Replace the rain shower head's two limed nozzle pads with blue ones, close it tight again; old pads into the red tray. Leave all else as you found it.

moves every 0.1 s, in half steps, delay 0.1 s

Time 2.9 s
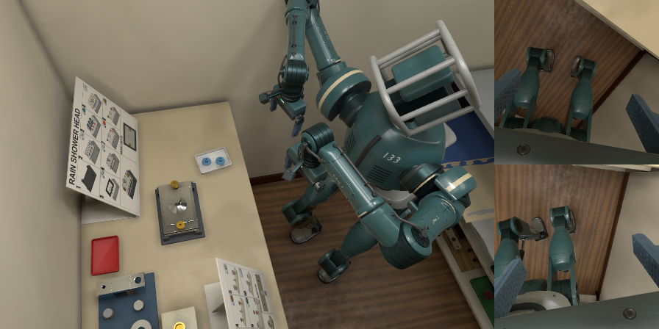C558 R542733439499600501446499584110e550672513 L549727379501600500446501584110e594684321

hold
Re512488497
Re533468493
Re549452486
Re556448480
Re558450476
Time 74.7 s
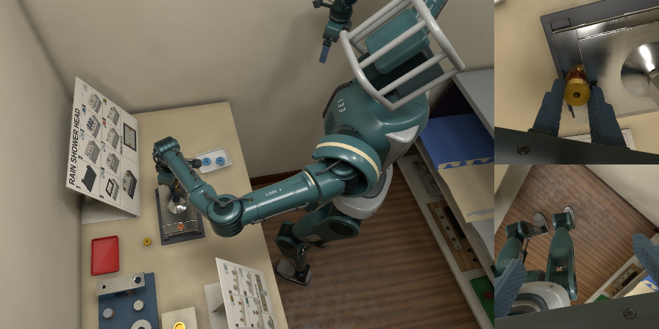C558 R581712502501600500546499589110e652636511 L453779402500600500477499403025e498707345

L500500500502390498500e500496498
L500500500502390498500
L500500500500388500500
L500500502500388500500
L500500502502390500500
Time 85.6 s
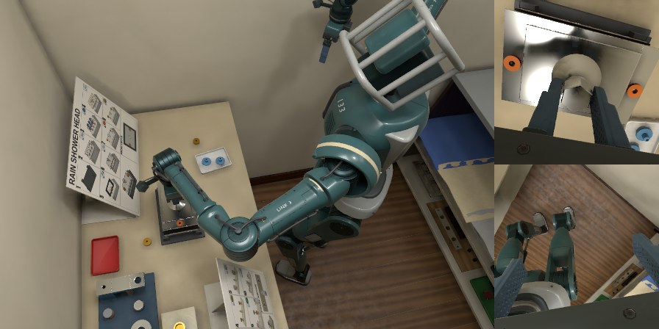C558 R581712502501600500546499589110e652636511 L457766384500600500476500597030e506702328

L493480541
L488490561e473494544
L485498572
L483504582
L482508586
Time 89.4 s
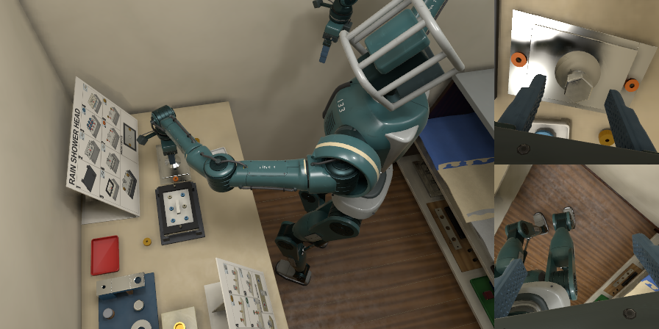C558 R581712502501600500546499589110e652636511 L447782434500600500477500597064e493712377

L519476406
L521488394
L521494392e523484394
L523498390
L523498392
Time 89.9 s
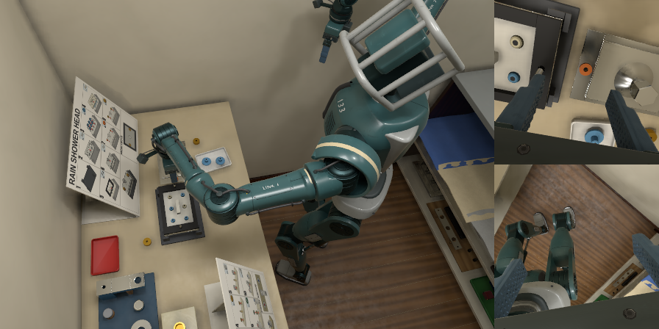C558 R581712502501600500546499589110e652636511 L452776410500600500476500597064e496708351

L522504400
L518508414
L512512439
L508512463500500500500
L503508482
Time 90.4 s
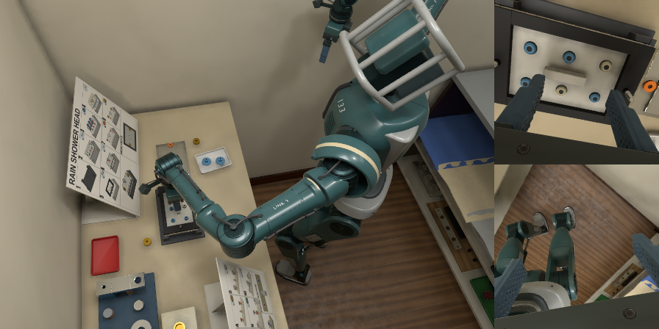C558 R581712502500600500546499589110e652636511 L457777386500600500476500597064e505706331

L501504494
hold
hold
L500514500500502500495
L502528500
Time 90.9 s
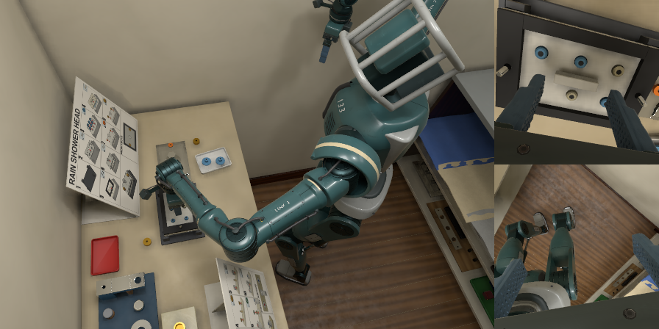C558 R581712502501600500546499589110e652636511 L457778384500600500477500597064e506706329

L502534500
L500530500
L500518500
hold
hold
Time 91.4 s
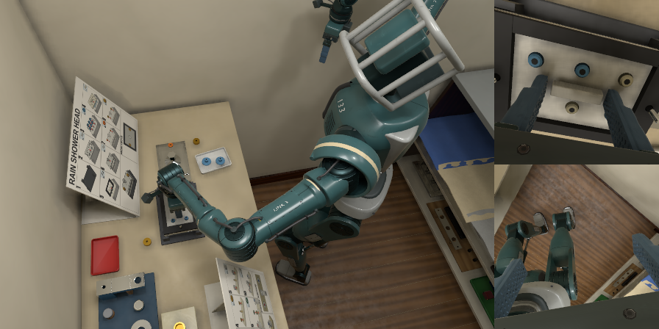C558 R581712502501600500546499589110e652636511 L458785384500600500477500597059e505709330

L500500500500502500460
L500500500500502500460
L500500500500500500460
L500500500500500500460
L500500500500500500490
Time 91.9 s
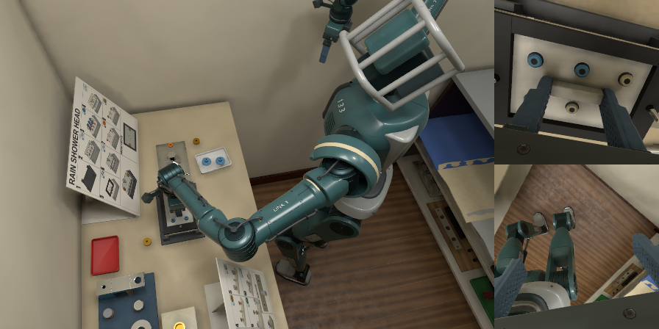C558 R581712502501600500546499589110e652636511 L458785384500600500478500598050e505709330

L500500500500500500490
L500500500500500500490
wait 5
L500490500
L500480500
L500470500
L500470500
L500470500
L500470500e501484496
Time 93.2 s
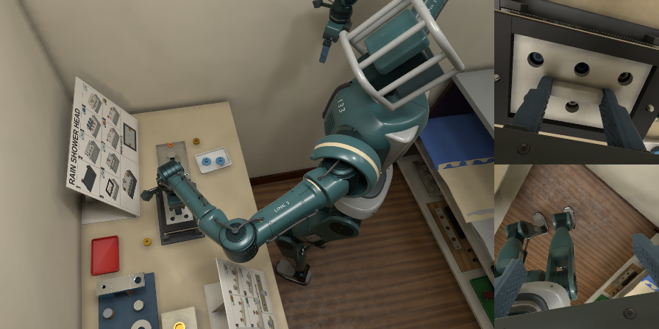C558 R581712502501600500546499589110e652636511 L458781384500600500478500598049e506707329

L500468500
L504468503
L519476507
L536484514
L552498518
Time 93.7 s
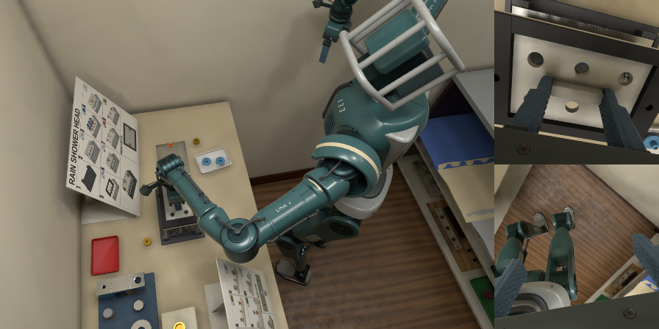C558 R581712502501600500546499589110e652636511 L459773385500600500478500598049e506704328

L565506522
L577516526
L580522529500498498500
L580532531
L576540530
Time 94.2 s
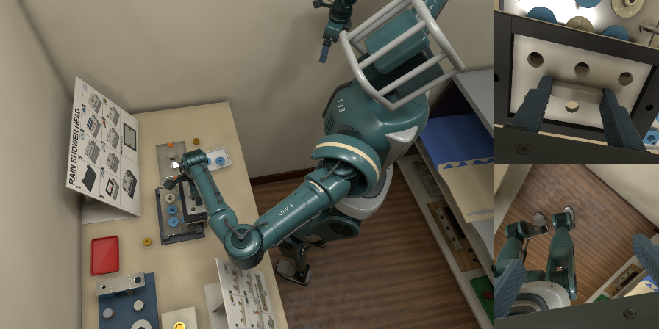C558 R581712502501600500546499589110e652636511 L477775391500600500478500597049e509705325

L565548524500500500500
L548554518e494516511
L531552511e494516513
L517546507e494514511
L506536501
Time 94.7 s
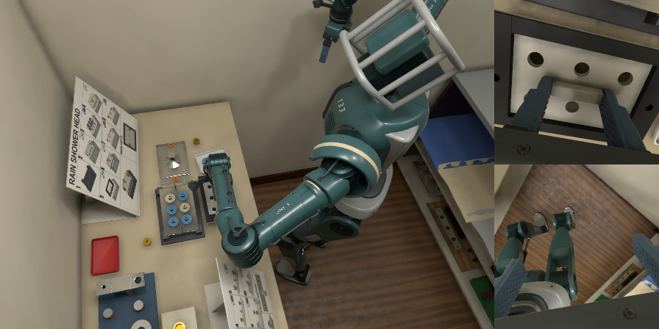C558 R581712502500600500546499589110e652636511 L492788397500600500477500597049e508709327

L500524500
L500510500
L500502500
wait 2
L500500500
L500506500
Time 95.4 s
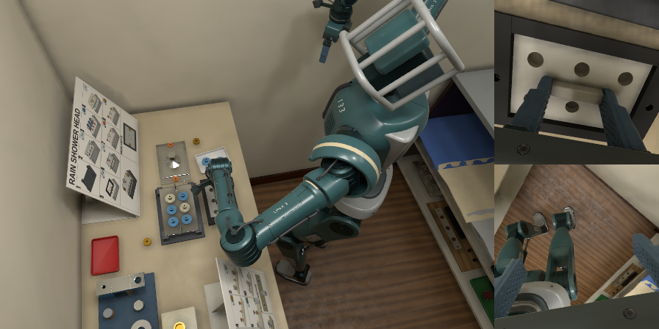C558 R581712502501600500546499589110e652636511 L492794397500600500477500597049e507711328

L500508500
L500510500
L500498500
hold
hold
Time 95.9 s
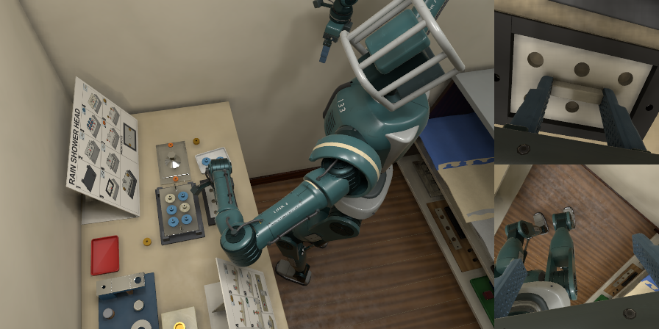C558 R581712502500600500546499589110e652636511 L492795397500600500477500597049e507712329

hold
hold
hold
L500500500500500500514
L500500500500500500511
hold
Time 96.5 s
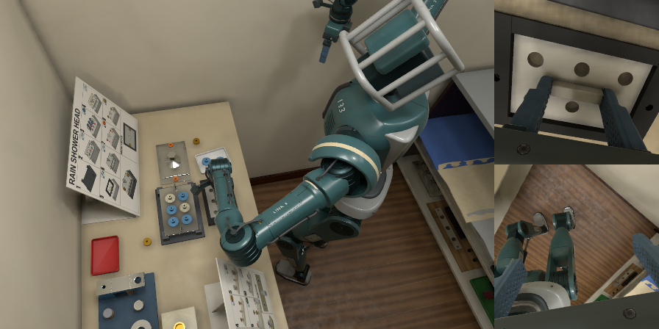C558 R581712502501600500546499589110e652636511 L492795397500600500477500597055e507712329

hold
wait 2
L500488500
L498472500
L490460496
L477456490
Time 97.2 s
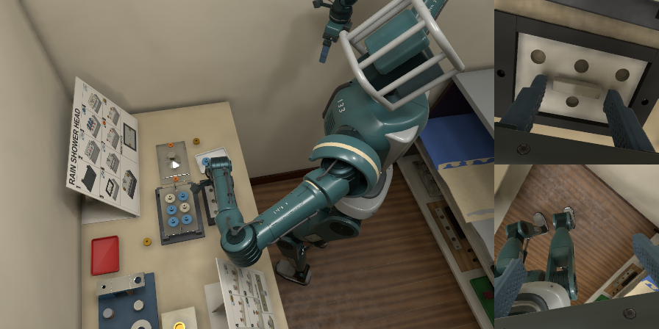C558 R581712502501600500546499589110e652636511 L492791397500600500477500597060e507711328

L452456480
L431460473500500500480
L418466469
L416472467
L422478469
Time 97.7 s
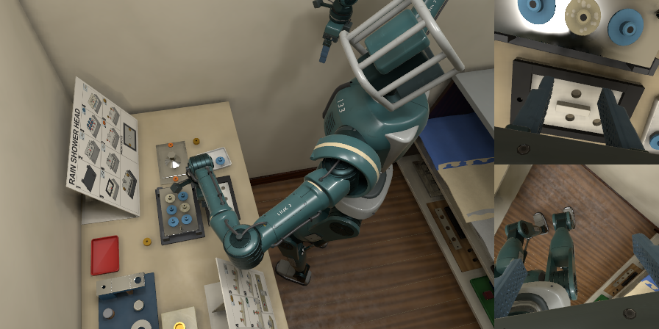C558 R581712502501600500546499589110e652636511 L476781390500600500477500597042e509707325

L433486473
L452498482
L471506489
L486508496500502502500
hold
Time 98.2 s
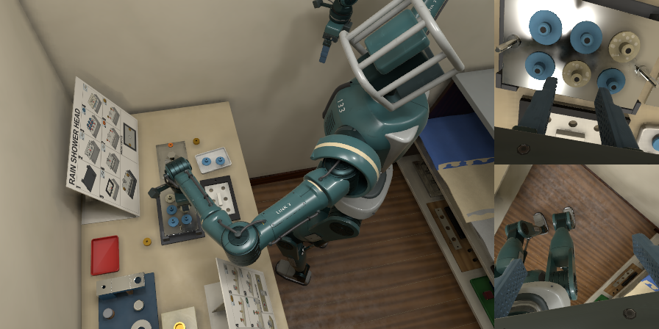C558 R581712502501600500546499589110e652636511 L463779385500600500477500597040e507706327

hold
hold
L500502500497500504503
L500502500496500512494
L502504500495500519500
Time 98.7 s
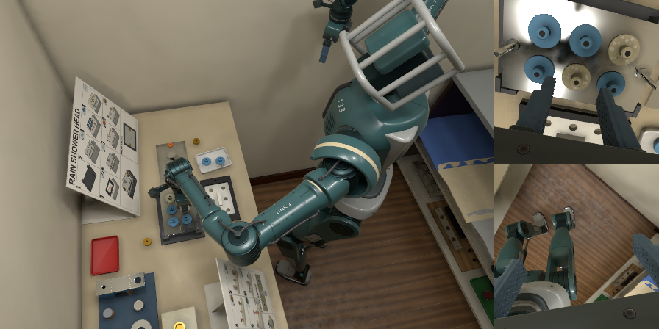C558 R581712502501600500546499589110e652636511 L463780385498600499478500598043e507707327

L502506498494498527487
L502508500493498533500
L502508500492500535496e508496489
L504508501492500535500
L502506500493500533500
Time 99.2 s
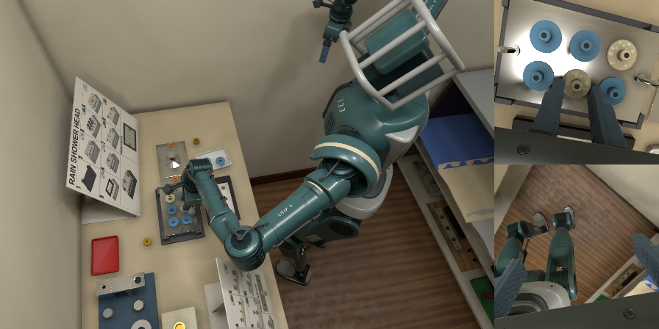C558 R581712502501600500546499589110e652636511 L464781385471595493478500597026e509707324

L500510500494500525500
L496512499497500518500
L494518499
L492520499500500502503
L492514499
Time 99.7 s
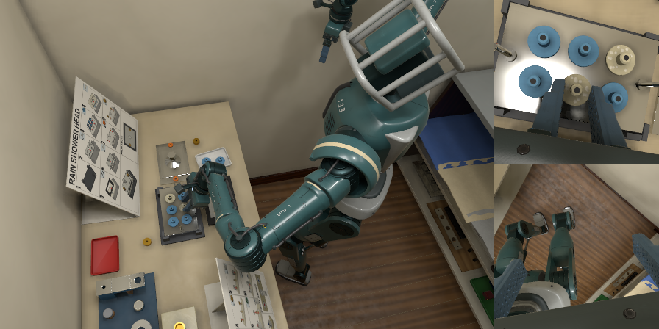C558 R581712502501600500546499589110e652636511 L463785385455589490478500597026e510708324

L496506499500500500495
hold
L500500500500500500482
hold
hold
